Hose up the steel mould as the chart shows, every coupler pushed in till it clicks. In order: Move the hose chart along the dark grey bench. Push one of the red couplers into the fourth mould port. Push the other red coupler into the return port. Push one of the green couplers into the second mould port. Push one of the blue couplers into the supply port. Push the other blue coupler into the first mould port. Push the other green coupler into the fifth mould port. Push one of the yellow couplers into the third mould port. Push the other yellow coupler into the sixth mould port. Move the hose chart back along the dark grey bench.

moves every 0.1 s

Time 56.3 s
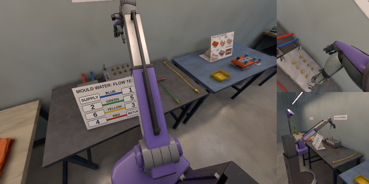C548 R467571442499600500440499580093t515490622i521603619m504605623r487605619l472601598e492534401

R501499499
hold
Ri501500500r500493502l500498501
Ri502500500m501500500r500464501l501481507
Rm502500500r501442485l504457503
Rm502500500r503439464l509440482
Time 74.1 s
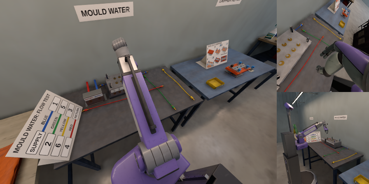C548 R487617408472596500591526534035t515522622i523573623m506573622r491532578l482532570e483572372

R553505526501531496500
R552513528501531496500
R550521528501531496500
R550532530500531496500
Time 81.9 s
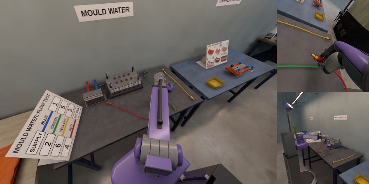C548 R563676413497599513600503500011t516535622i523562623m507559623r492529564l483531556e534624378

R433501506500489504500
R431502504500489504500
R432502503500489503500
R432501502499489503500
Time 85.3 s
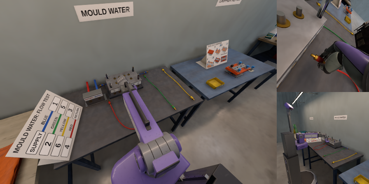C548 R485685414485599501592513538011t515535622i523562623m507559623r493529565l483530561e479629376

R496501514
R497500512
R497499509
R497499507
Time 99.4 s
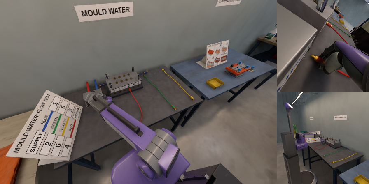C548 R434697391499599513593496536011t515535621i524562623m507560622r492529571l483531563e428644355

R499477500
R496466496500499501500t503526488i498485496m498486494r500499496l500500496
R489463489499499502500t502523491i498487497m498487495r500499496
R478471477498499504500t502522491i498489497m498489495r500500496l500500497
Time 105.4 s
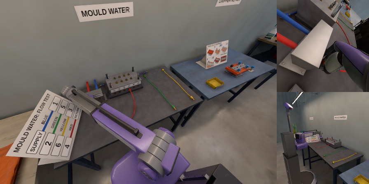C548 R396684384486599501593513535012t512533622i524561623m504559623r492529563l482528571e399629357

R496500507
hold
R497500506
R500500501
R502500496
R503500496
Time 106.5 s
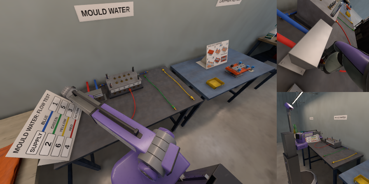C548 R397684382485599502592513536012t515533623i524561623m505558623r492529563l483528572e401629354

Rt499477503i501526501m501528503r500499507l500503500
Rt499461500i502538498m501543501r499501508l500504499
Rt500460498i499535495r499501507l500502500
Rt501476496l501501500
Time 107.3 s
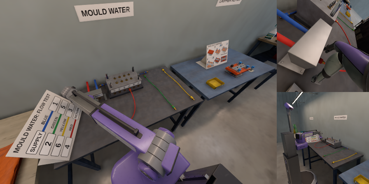C548 R397684382485599502592513536093t515491622i524604619m506604623r492531574l481532573e401629354

R500499501t500506500i500495502m500495500
R500499502t500509500i500492502m500492500
Rt500510500i500491503m500490500
Rt500511500i500490502m500489500l501500500
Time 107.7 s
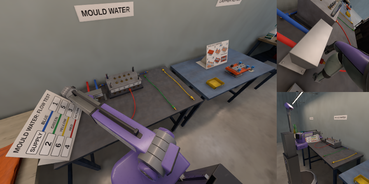C548 R397684382485599502592513536082t515499622i524596621m506597623r491531578l481532571e401629355

R501499500t500511500m500489500
R502497499t500511500i500492501m500489500
R504487493t500508500i500491501m500489500
R507476487t500506500i500490500m500489500
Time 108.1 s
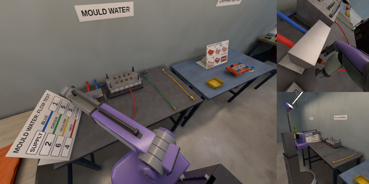C548 R397683381485599502592513536057t515512622i524585623m506583623r491532578l481532571e401627353

R507473486t500505500i500489500
R506477490t500505500i500492500m500495500
R504486494t500506500i500497500m500496500
Rt500503500i500499500m500499500
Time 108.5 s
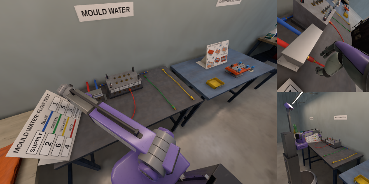C548 R399674376485599502592513536040t515519622i524575623m506574623r491532578l481532571e404620349

Rt500503499i500494499m500494499r500499499l501500499
Rt500497500i500497500m500499500r500499500l501500500
Rt499500500i500499500r500500501 B500499500
Rr500500501 B497494500
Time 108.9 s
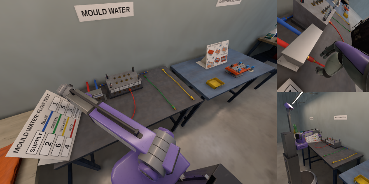C548 R399674377485599502592513536038t515519622i524572623m506572623r491531578l481532571e404620349

Rt501512497i500495499m500495498r500500498l501500498 B492483500
Rt500502500i500501500m501500500r500500499l501500500 B485471500
Rt500501500i500501500 B480460501
Rm500503501 B477452501
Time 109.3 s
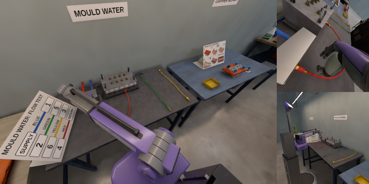C548 R400673377485599502592513536034t515523621i524572623m507572623r491531578l482532570e402619349

B474446501
B472442500
B471442500
B472445501
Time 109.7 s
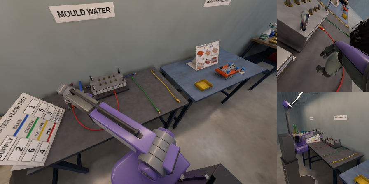C548 R399674376485599502592514536035t515523622i524572623m506572623r491531578l482532570e400620349

B476452501
B480459500
B486470500
B492483500
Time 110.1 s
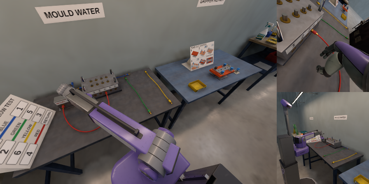C548 R398673376485599502592514536035t515523622i524572623m506572623r491531578l482532570e402620349

hold
hold
hold
hold
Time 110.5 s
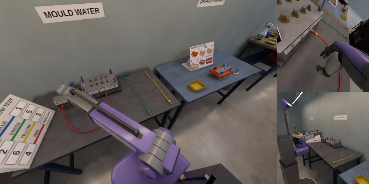C548 R399674376485599502592513536035t515523622i524572623m506572623r491531578l482532570e404620349

hold
R501485500
R502473500500498500500
R511473499500492500500
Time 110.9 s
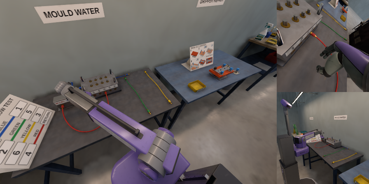C548 R399667376485599501592513538035t515523622i524572623m506572623r491531578l482532570e404615349

R520480499501485500500
R528490500501480499500
R532498500501477499500
R532503500501476499500
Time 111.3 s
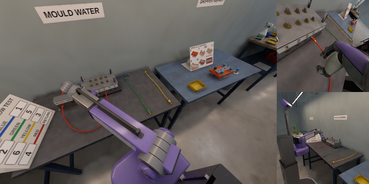C548 R409664377486599498579512560035t515523622i524572623m506572623r491531578l482532570e417612344

R530504501502476500500
R524503507502476500500
R517503513502475500500
R508503520502475499500
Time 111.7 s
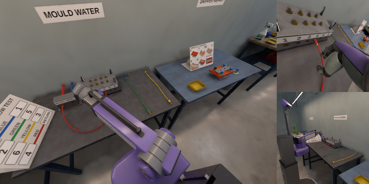C548 R419666380488599495549510587035t515523622i524572623m506572623r491531578l482532570e433614342

R503503524502476500500
R505503526502476500500
R510504527501476501500
R514504527501476501500
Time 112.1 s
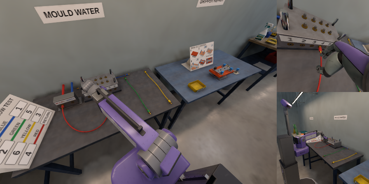C548 R421667391490599493516509598035t515523622i524572623m506572623r491531578l482532570e442615349

R517504527502475501500
R523503525502475501500
R530503523502475501500
R535503521502476502500
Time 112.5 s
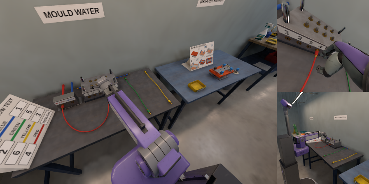C548 R431669402492599492479506598035t515523622i524572623m506572623r491531578l482532570e457617358

R538504518501476502500
R543504515501476501500
R548504511501476501500
R550505508501475501500
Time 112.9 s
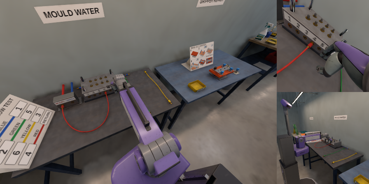C548 R449671408493599491447504585035t515523622i524572623m506572623r491531578l482532570e478619367

R549505506501475501500
R549504505501475501500
R549503504501475501500
R551503500500475501500
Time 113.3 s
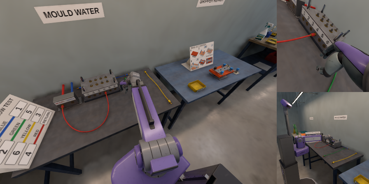C548 R469673410495599490420502560035t515523622i524572623m506572623r491531578l482532570e499621375

R552503495500475501500
R551503489503476500500
R551503484505476499500
R548504478505476499500
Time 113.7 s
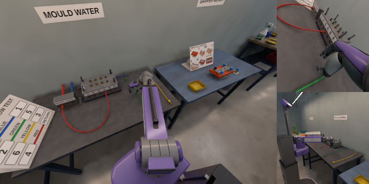C548 R490674405497600495404498529035t515523622i524572623m506572623r491531578l482532570e518623378

R545505475504475498500
R541505473502475497500
R537505473500475497500
R533505474499475497500
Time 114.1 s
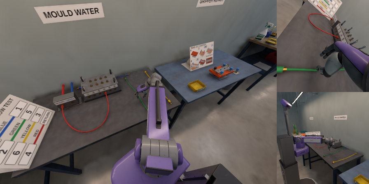C548 R507676394499600498400499494035t515523622i524572623m506572623r491531578l482532570e531624376

R531504474499475496500
R530503474499475496500
R528504474498475497500
R522508470494478498500
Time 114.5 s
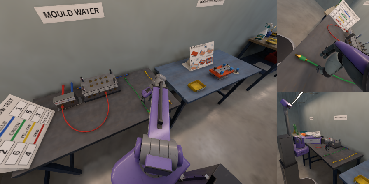C548 R519678384503600499408502460035t515523622i524572623m506572623r491531578l482532570e537625374

R513513467490482499500
R505518473490488500500
R501519484492494500500
R500513493
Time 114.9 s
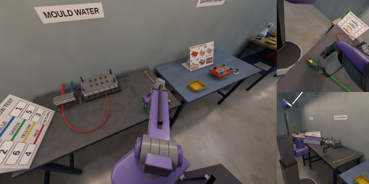C548 R521685374503599487415496447035t515523622i524572623m506572623r491531578l482532570e538632373

R500505498498499499500
hold
hold
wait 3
R499500499
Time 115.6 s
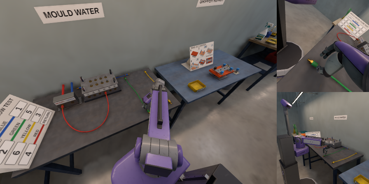C548 R521686374504599487416496447035t515523622i524572623m506572623r491531578l482532570e537634374

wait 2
R500500500
hold
R500502500
R501513499500503500500
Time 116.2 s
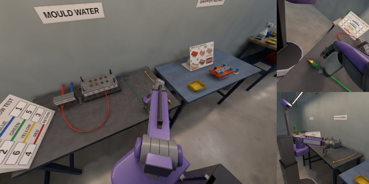C548 R521686374504599487416496447035t515523622i524572623m506572623r491531578l482532570e537634374

R502524498500506500500
R501527498500505500500
R500523499
R500514500501501500500
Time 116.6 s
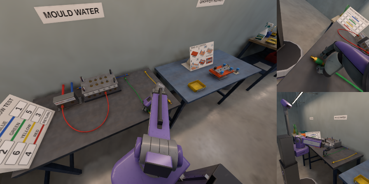C548 R521697373503599486412496452035t515523622i524572623m506572623r491531578l482532570e539642372

hold
hold
Rt500501501i500499500m500498500
Rt500504501i500496500m500495500
R500502501t500508501i500492500m500491500
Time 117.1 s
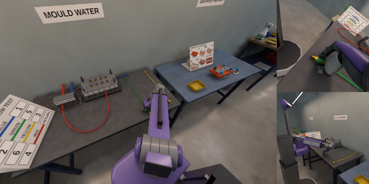C548 R521697373503599487412496452033t515524622i524571623m506571623r491531578l482532570e539643372

R500503501t500511500i500490500m500489500
Rt500512500i500489499m500490500
Rt499512499i500495499m500495500
Rt499507499i500496499m500496500
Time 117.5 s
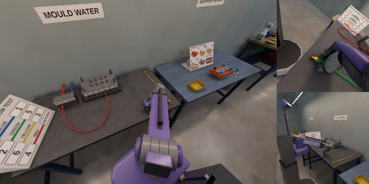C548 R522697374503599488412497452017t516528623i524560622m506560623r491531578l482532570e538642372

Rt500508498m500497499
Rt501520493i498492498m499492496r500499497l501500498
Rt503531486i497488496m499487493r500499496l502499496
Rt503533484i497485495m499487493r500499496
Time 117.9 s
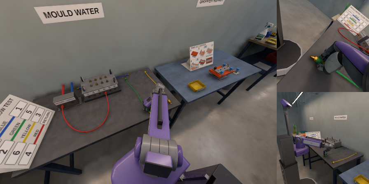C548 R522697374503599488412497452012t516531622i523560622m506557622r491531576l482532568e538642372

Rm499486493r500499496l502500496
R499503500r500499496l502499496
Rr500499496l501499496
Rt503530486r500499496l501499496
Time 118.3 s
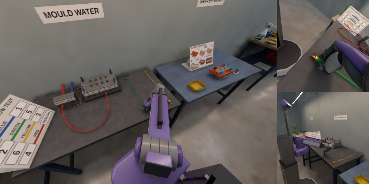C548 R521697374503599487412496452011t516533621i523560622m503556622r492529572l484530563e539643373

R499500502t503529486m502487494r500499496
R501489507501501500500r500499496l501500497
R502476513502502499500t503529487r500499496
R504468522504504499500t502524490i498486496m499488495r500500496
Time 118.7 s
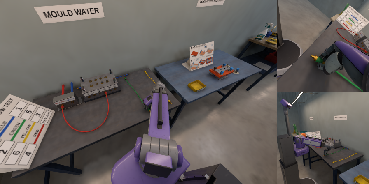C548 R522693376503599489411497454011t516533621i523560622m507557623r492528568l484530559e539639374

R505469529505507499500t501521492i499489497m499490496r500500496l500501499
R504475529504514499500t502523491i498487496m499488495l500501499
R501484525503520500500i498487496r500500497
R499490523502523500500i498488496
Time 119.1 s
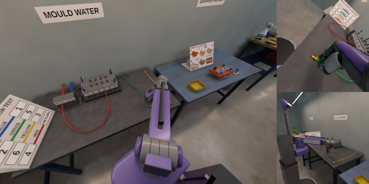C548 R523683388503600493404501471012t516532622i524560622m507557623r492528565l483531557e542630378

R498493523502524500500t501522492m499489495r500501498
R498494524502525501500t501521492i498489497m499490495r500501498
R499495524501525501500t502523491i498488497m499489495
R500495525501525501500t502524490i497488496m498488494
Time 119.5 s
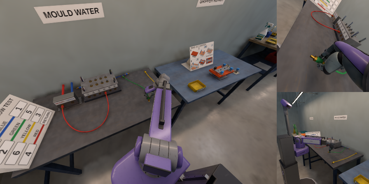C548 R522680398500600494400500506012t516532622i524559622m507557623r492529565l483531557e545628379

R500495526501525501500t502523491m498488495
R499495527500525502500t502521492i498490497m499489495
R498494529498524502500i498489497
R494494529496524502500t503524490i498487496m500488494
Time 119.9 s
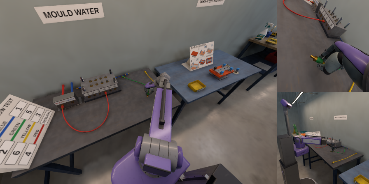C548 R522678410496600493408499540012t515532622i524559622m506557623r492529564l483531557e546626381

R490493529495524501500t502525490
R485493526497525500500t502523492i498489497m499489495
R480493523499525500500t502521492i498490497m499490495
R471494519501525500500t502519493i498491497
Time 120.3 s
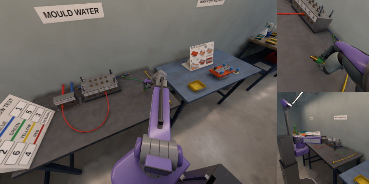C548 R517676420492599489425501566012t515531623i524559622m507557623r492529564l483531557e539624385

R463495515501525499500t502518494i498492498m499491496
R451496508500524499500t502516495i499493498m499492497
R442497500500522499500
R434498493500520499500t502515495
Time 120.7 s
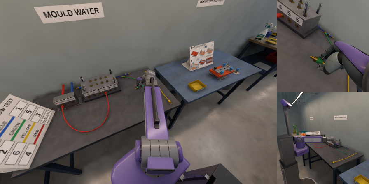C548 R501674425490599491452503588012t515531623i524558622m506557624r492529564l483531557e519623381

R430499490500517500500i498494498m500493497
R431498489501515500500t501514496
R434497489500514500500t501513497i499495499m500494498
R435497487500513501500l500500502
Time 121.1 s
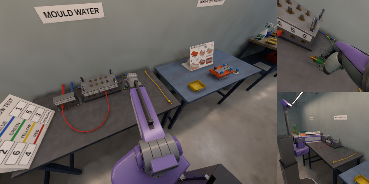C548 R469674421489599494477504597013t514530623i524558622m507557624r492529564l483531557e492622373

R435498485500513501500m499494497
R435499481500513501500t501512496r499501500
R435500478499514501500t501511497i499496499m499494498r499501501l501500503
R436500476499515501500t501509497m500495498r499500503l501500505
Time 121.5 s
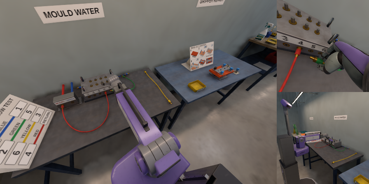C548 R442673413487599496496504600013t514530623i524558622m506558624r492529565l483531558e466622366

R439500474498516501500i499497499r500500504l501500506
R444501469498519501500t501508498m500495498r500500504l500501505
R451503466498522501500r500501503l500501505
R464502467498524501500t501509497
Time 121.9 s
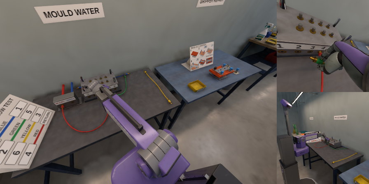C548 R418674400486599497523506597013t513530623i524558622m507558624r492530571l482531564e441622356

R479501471497525501500
R491502473497525501500t502509498
R499503474498525501500t501502500i500502500m500503500r499500505l500501506
R506504477498525501500
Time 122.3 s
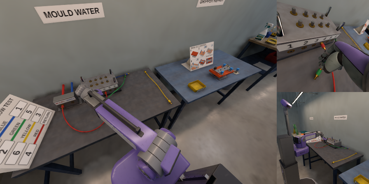C548 R413675388484599501556508582002t515538621i523556621m506554622r492530574l482531566e428623348

R509505479497525501500t500499501r500501503l500501504
R508505483497524501500r500501501l500501502
R503505490498524501500
R491508502498522502500
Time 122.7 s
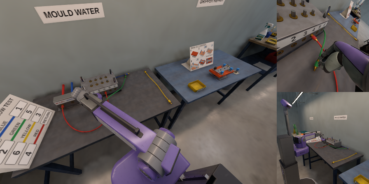C548 R415677381483598504579511561005t515537622i523558622m507557623r491531578l482532570e423624345

R480512513498518502500
R482516518498511501500
R489516516499505500500
R497510509
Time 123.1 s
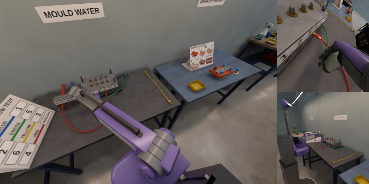C548 R407684386483598506590513541005t515537622i523558622m507557623r491532578l482532570e413629354

hold
hold
hold
hold
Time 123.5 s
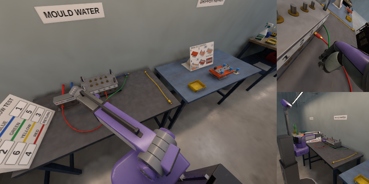C548 R407685387483598506590513541005t515537622i523558622m507557623r491532578l482532570e413630355

hold
R502498500
hold
hold
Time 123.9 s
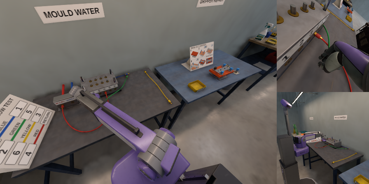C548 R407685387483598506590513541005t515537622i523558622m507557623r491532578l482532570e413629355

hold
Rl502497499
hold
Rl502497499
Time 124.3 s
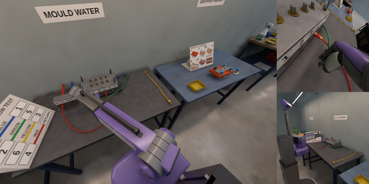C548 R407685387483598506590513541005t515537622i523558622m507557623r491532578l483530570e413629355

Rl501498501
Rl501499502
hold
Rl501500502
